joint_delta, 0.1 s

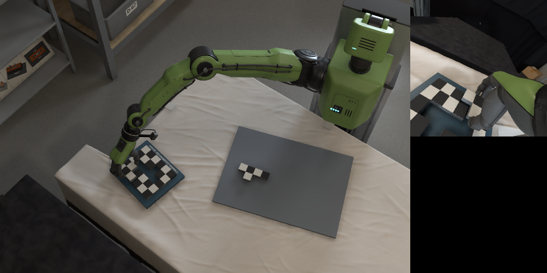R joints -59 121 57 25 142, 535 -618 52, 2 11 -99, 93 -36 -2, 51, tips 15 13 124, 24 78 125, 6 78 125, -10 43 56. Torso joints 520. Base. Camera 1220 29 1753, -46 -23 -86, -42 91 -1

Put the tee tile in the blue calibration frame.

R500500498502500486t501516498i500493499m500493498r500500500 T493 B500500500
